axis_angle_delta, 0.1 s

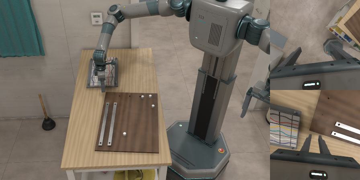R 510 -494 71, -1 0 -100, 64 77 0, 31. L 539 487 477, 0 0 -100, 0 -100 0, 128. Base. Camera 1397 626 1262, -56 -52 -65, -68 73 0

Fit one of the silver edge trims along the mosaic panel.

right position: 5.9 6.2 0.0; rotation: -0.01 -0.02 1.00 20.0
left position: 0.0 0.0 0.0; rotation: -0.81 0.59 0.07 0.1
base: 0.0 0.0 0.0
